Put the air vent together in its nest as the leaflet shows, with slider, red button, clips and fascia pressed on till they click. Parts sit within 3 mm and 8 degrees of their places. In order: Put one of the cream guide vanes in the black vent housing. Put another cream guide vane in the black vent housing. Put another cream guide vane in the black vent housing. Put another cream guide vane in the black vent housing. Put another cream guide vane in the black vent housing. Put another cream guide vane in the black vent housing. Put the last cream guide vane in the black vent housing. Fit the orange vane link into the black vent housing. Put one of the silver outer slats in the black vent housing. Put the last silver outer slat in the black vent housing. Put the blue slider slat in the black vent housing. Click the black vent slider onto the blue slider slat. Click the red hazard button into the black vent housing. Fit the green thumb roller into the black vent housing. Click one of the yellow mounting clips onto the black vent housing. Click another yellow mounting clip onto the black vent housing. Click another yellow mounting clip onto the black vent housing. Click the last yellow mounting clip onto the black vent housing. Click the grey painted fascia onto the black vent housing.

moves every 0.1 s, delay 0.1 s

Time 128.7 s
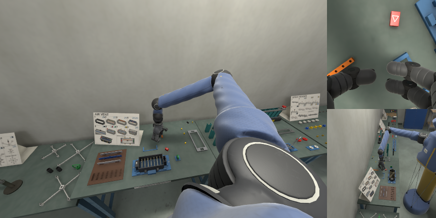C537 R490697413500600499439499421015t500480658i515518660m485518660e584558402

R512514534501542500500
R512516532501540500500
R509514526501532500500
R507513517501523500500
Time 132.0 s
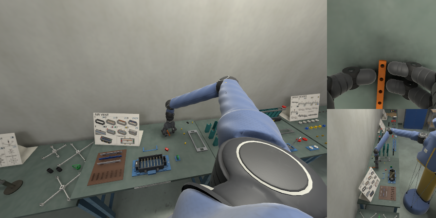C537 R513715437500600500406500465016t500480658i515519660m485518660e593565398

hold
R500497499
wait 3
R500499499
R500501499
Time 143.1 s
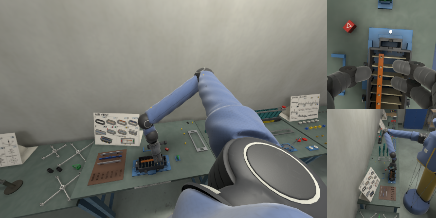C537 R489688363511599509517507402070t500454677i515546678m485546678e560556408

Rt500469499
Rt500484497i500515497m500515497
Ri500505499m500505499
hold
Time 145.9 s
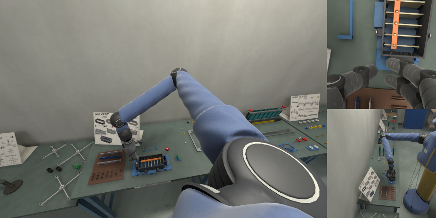C537 R440689363506600503517502401012t500482677i515517678m485516678e517558407

R441509499499500504500e461513491
R441511499499500504500e462513490
R443514499499500503500e461515488
R451516499499500503500e466517488
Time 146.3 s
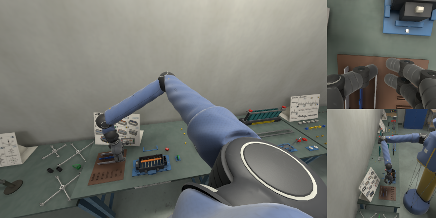C537 R415694363503600501517501401012t500482677i515517678m485516678e499563402

R464516499e477514491
R480513499500500502500
hold
R499500499
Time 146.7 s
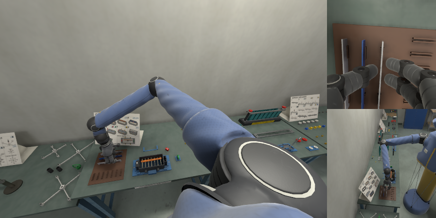C537 R402700363501600500517499401012t500482677i515517678m485516678e492566399

hold
hold
R499508499
R499516499
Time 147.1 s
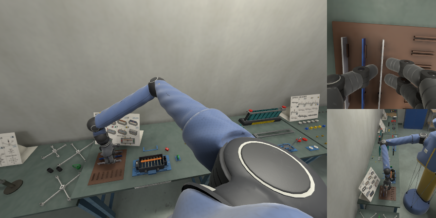C537 R402701363500600500517500401012t500482677i515517678m485516678e491567399

R500518498
R500513498
R500507499
hold
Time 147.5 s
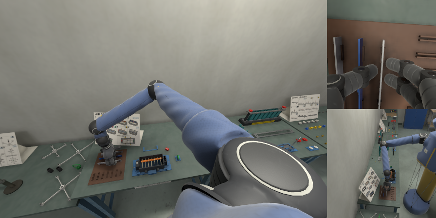C537 R402708363501600500517500401012t500482677i515517678m485516678e491572398

hold
R500498498
Rt500505500i500496500m500496500
Rm500495500
Rt500505500i500495500
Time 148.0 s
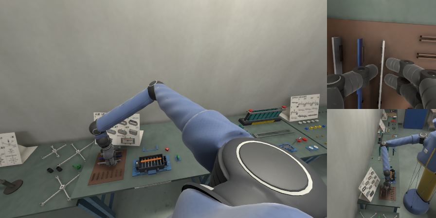C537 R402708363500600500517500401008t500484677i515515678m485515678e491572398

Rt500505500i500495500m500495500
Rt500505500i500495500m500495500
Rt500501500i500495500m500499500
Rt500504498i500497499m500497499
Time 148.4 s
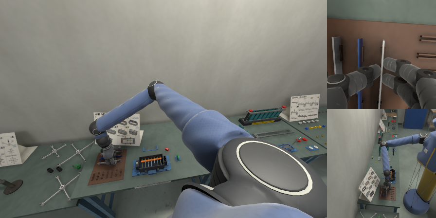C537 R402708363500600500517500401000t500488677i515511679m485511679e491572398

Rt500511494i500493496m500492496
Rt500517491i500489494m500487494
Rt500517492i500488494m500487494
Rm500487494
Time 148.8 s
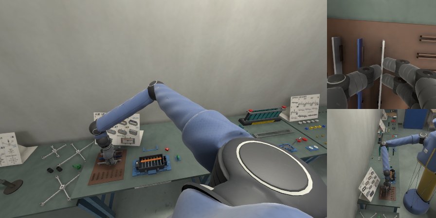C537 R402708363500600500517500401000t500490676i515510678m485510678e491572398

hold
hold
R503486499
R510474498
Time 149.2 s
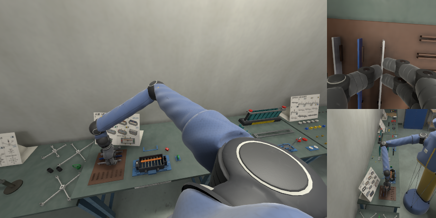C537 R402708363500600500517500401000t500490676i515510678m485510678e492571399

R526468496e525481511
R544471493499500500500e538482514
R556474493498500499500e547483515
R560477492e549486513
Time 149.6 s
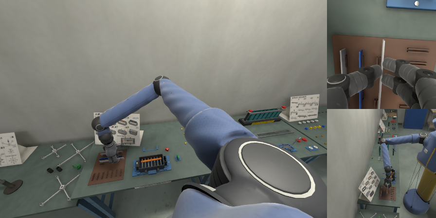C537 R415696362500600500517500401000t500490676i515510678m485510678e507563405

R562482492e552490511
R563485492499500498500e553491509
R564489491498500498500
R564491491498500498500
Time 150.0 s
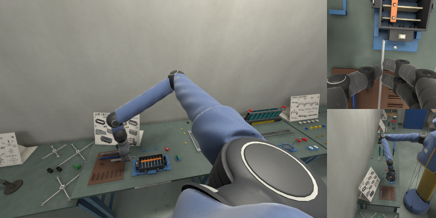C537 R441688359501600499517499401000t500490676i515510678m485510678e529558409

R565494491498500498500
R565495492e561497499
R565497492499500498500e560497496
R561499492499500498500
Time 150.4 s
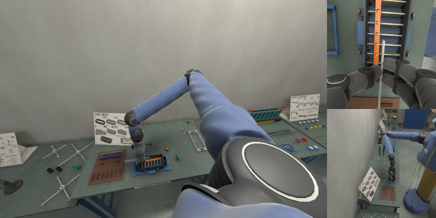C537 R468686357502600497517497401000t500490676i515510678m485510678e554557409

R548505493498500498500
R533510495
R516507497
hold
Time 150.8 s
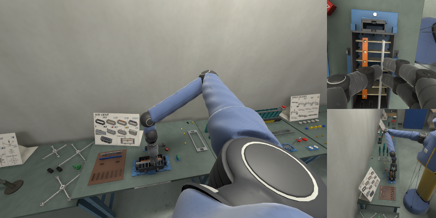C537 R485689355503600495517495402000t500490676i515510678m485510678e568560406

R499499498500500499500
hold
hold
R500501498500500499500
